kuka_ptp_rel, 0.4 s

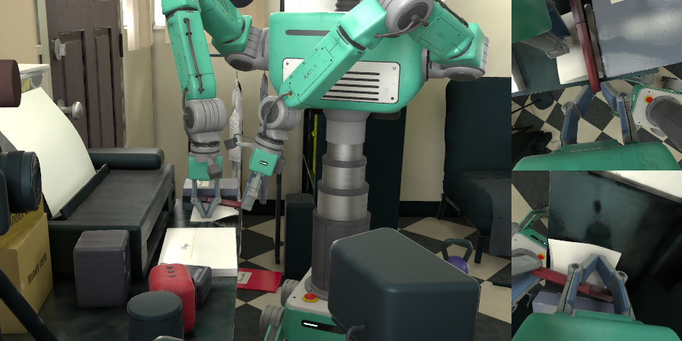R joints 124 6 20 109 -51 -26 27, 459 -200 13, 0 0 -100, 46 -89 0, 0. L joints 114 -15 48 99 -84 -27 42, 392 -130 25, 13 -30 -95, -92 -39 0, 16. Torso joints 229. Base. Camera 1575 359 448, -90 -36 -26, -37 93 1

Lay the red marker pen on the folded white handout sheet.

L: PTP_REL {A1 -0.03, A2 -0.35, A3 -0.19, A4 0.00, A5 -0.31, A6 0.23, A7 0.56}
L: GRIP(0.0)
